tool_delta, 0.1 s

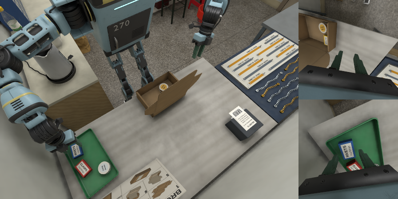R -397 754 136, 7 99 -12, 90 -1 44, 63. L 252 646 621, -15 94 -32, 79 31 53, 35. Base. Camera 816, -2 88 47, 100 3 0

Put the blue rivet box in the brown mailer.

R504498531500500500500 L500500500 B500500500
